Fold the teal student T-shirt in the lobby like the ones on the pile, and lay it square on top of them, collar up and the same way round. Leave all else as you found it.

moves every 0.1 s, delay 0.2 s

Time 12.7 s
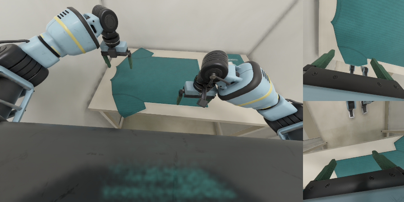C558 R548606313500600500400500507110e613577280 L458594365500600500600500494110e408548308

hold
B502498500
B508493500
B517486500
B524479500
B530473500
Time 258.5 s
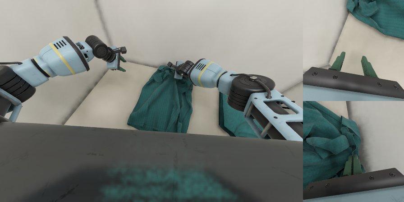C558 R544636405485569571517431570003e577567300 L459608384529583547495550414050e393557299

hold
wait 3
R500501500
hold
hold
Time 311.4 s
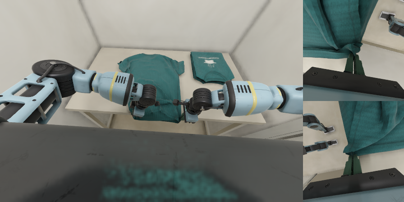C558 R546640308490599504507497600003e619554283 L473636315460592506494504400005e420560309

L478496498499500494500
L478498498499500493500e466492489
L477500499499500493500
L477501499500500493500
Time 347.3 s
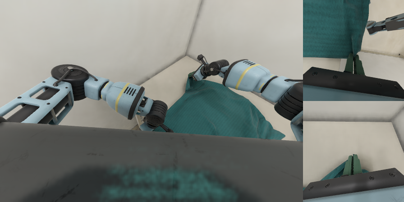C558 R569629387469576556567476570003e611561287 L497640289483598493428483433005e435565310

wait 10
R500499500
R502496498500501499500 L501498500500500501500
R504492496500501497500 L502495499499500502500
R506489495500500496500 L502493499499500502500
R508488495500500496500 L502493499499501502500
R508487494501500495500 L503493498499501502500
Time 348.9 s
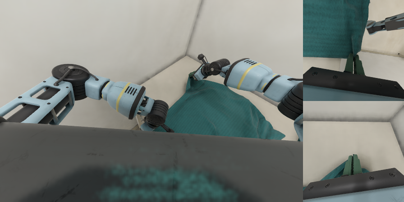C558 R570627386472577557567474569003e613558286 L498639288481598493428481433005e436564310

R508485493501501494500 L503492497499500503500
R509484492500501494500 L504492497499500503500
R510483492500501494495 L505492497498500503500
R510483491500500494500 L505493496498501503500
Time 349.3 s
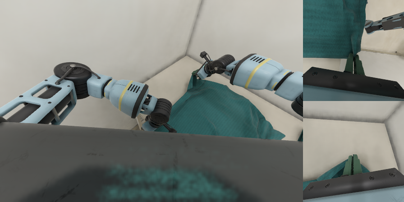C558 R574620383478579558565468569003e618553284 L499635287477597491428477434005e439563311

R511483491500500493500 L504493495498501504500
R512483490500501493500 L505494495499500503500
R512483489499502493500 L506495495500500502500
R512483488498503494500e507484494 L506495494500500502500
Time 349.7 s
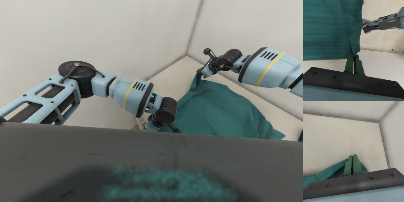C558 R579613379487580558562461568002e622547281 L501632286472595489429472435005e444562311

R512483487497504494500 L506495493
R512484487497504494500 L506495493499500501500
R512486486497504494500 L506495493499501502500
R512487486497504494500 L507496493
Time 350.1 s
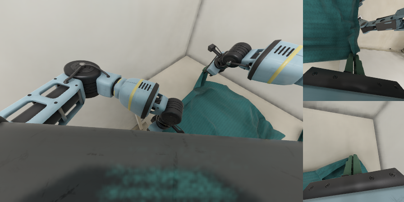C558 R584605373497583556561457566002e625541278 L504630283470595489430470435005e448562310

R511487486497503495500 L507497493499500501500
R510488486497503495500 L506497493499500502500
R509489487497503495500 L506498494
R509490488497503496500 L506499494500500501500
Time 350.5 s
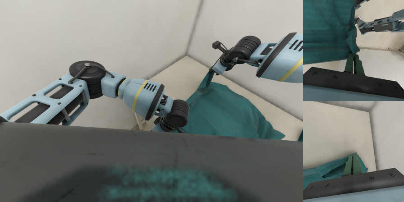C558 R589599367507585552561455565002e628538275 L507628280468594488430468436005e453562309

R508491489498503496500 L505499494
R507492490499503496500 L505499494500500501500
R506494492499502497500 L504499495
R503497495 L502500497
